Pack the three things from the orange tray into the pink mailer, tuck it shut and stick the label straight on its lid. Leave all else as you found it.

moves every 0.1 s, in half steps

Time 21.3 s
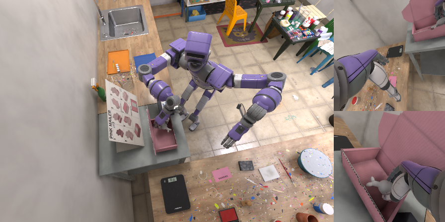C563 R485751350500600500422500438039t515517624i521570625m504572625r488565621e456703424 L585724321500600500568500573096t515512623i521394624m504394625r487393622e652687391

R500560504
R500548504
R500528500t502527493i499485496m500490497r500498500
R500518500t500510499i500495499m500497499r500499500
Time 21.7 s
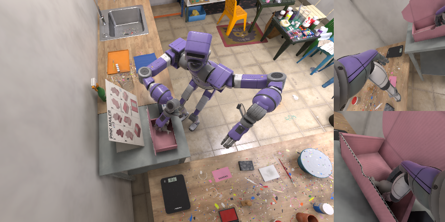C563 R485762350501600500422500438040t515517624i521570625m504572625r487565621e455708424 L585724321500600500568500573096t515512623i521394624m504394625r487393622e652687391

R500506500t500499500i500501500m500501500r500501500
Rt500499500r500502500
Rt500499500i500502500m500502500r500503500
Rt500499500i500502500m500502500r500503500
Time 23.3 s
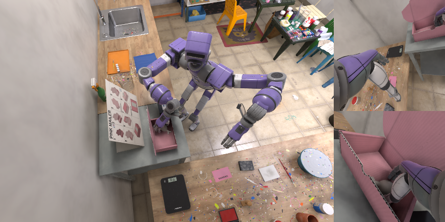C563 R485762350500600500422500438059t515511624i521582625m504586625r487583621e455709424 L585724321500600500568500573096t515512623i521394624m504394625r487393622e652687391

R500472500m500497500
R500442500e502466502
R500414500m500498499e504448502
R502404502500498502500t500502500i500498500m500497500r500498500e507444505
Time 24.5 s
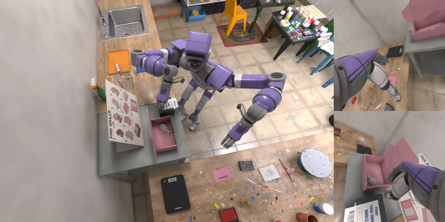C563 R488717377495600499458497409034t515525624i521572625m504574625r487576621e444688447 L585724321500600500568500573096t515512623i521394624m504394625r487393622e652687391

R427496612500502504500
R425498608502504504500t500494501i500503500
R421500607502504504500
R419502611502506504500
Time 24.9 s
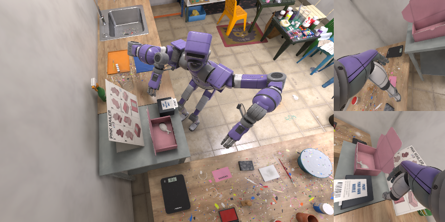C563 R472716399492600498457495410040t515519625i521574625m504575626r487576621e436692473 L585724321500600500568500573096t515512623i521394624m504394625r487393622e652687391

R421500613502506504500e497534647
R428496614502504504500e513534647
R427494612500504504500e529538646
R427494608501506506500e540542635
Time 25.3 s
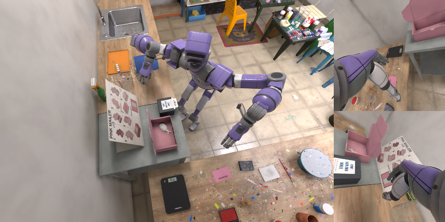C563 R457715422489599499455494411041t515519625i521574625m504575626r487576621e438700504 L585724321500600500568500573096t515512623i521394624m504394625r487393622e652687391

R423496607e554542627
R424498602502504504500
R425500604500504504500
R425504604501504506500
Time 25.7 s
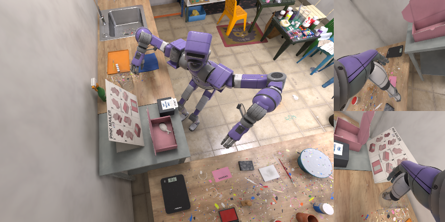C563 R441715444486599499452492413041t515519625i521574625m504575626r487576621e451708529 L585724321500600500568500573096t515512623i521394624m504394625r487393622e652687391

R426504604501504506500e570536577
R425502606501506506500
R427500606
R423502611500506504500
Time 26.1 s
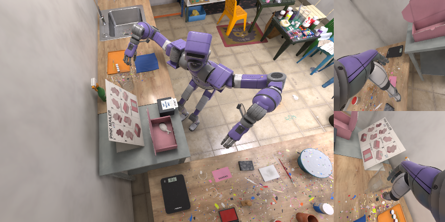C563 R425715466483598499450490414041t515519625i521574625m504575626r487576621e465715543 L585724321500600500568500573096t515512623i521394624m504394625r487393622e652687391

R418512601501512506500
R409524588503522506500e528512517
R402542565503536506500e511506509
R398558547503546506500e502502504
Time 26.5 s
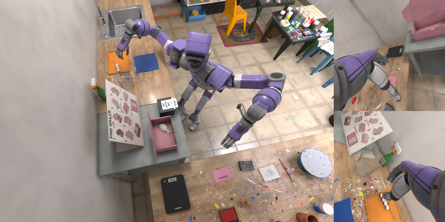C563 R407720485480598502438489423041t515519625i521574625m504575626r487576621e472717547 L585724321500600500568500573096t515512623i521394624m504394625r487393622e651688391

R397566537503552508500e496494498
R405568530503552506500e485494494
R420558522501546506500
R439544512501534506500
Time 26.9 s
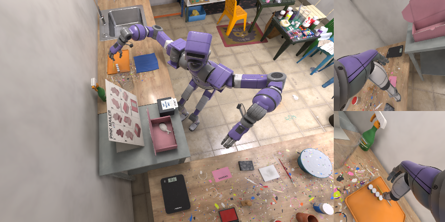C563 R388733492480597511415488449041t515519625i521574625m504575626r487576621e470716546 L585724321500600500568500573096t515512623i521394624m504394625r487393622e652687391

R468524505500520504500
hold
R500500496
hold
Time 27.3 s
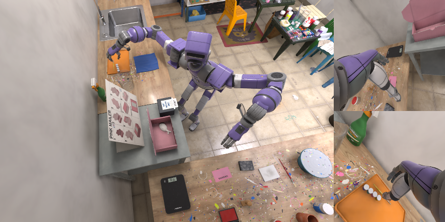C563 R384736493479597513411487456041t515519625i521574625m504575626r487576621e468715545 L585724321500600500568500573096t515512623i521394624m504394625r487393622e652687391

hold
hold
R498532498500504500500
R494562499500508500500
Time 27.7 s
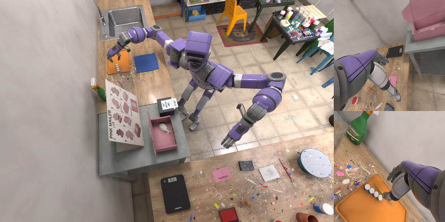C563 R383740493479597513410487458041t515519625i521574625m504575626r487576621e469715545 L585724321500600500568500573096t515512623i521394624m504394625r487393622e652687391

R494578499500508500500
R496578496500506500500
R500568498e504506504
R504554500e504510504
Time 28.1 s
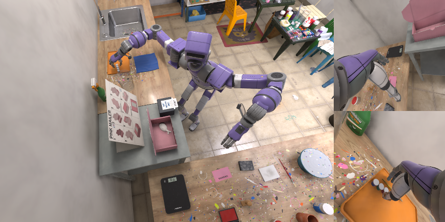C563 R383755493480597514409487461041t515519625i521574625m504575626r487576621e470715546 L585725321500600500568500573096t515512623i521394624m504394625r487393622e652687391

R504542502
R502532502
R500520500
hold
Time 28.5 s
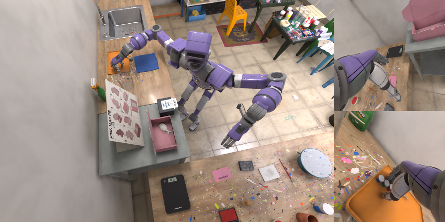C563 R383761493480597514409487461041t515519625i521574625m504575626r487576621e470716546 L585724321500600500568500573096t515512623i521394624m504394625r487393622e652687391

hold
Rt500504500i500498500m500496500r500498500
Rt500507500i500495500m500494500r500495500
Rm500494500
Rt500506500i500495500m500494500r500495500
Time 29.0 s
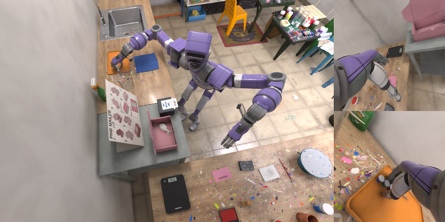C563 R383761493480597514409487461031t515524625i521570625m504569626r487571621e470716546 L585724321500600500568500573096t515512623i521394624m504394625r487393622e652687391

Rt500505500i500495500m500494500r500495500
Rt500505500i500495500m500494500r500496500
Rt500505500i500495500m500494500r500495500
Rt500505500i500495500m500494500r500496500
